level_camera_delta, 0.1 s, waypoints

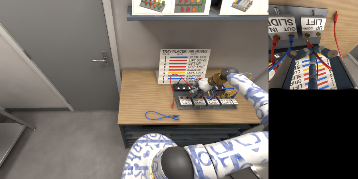R 421 605 497, -29 91 30, -83 -40 39, 4, tips 0 -10 147, 10 4 147, -9 3 146. Base. Head 0 50. Camera 736, 0 77 64, 100 0 0

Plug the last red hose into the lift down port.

R490515503492495508496t500504500i495498497m505499498 B500500500 E499500
